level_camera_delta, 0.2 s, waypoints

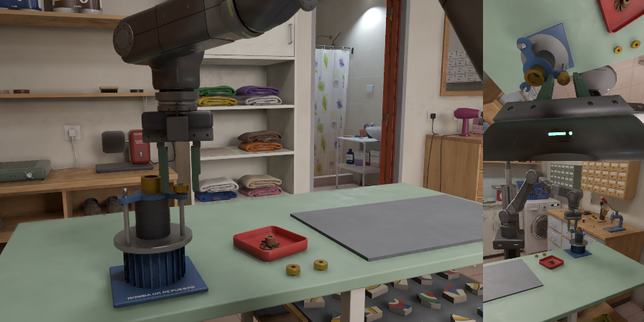R -103 142 661, 0 100 -1, 99 0 12, 38. Camera 318, 0 16 99, 100 1 0

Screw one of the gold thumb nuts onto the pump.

R500500500500530500500
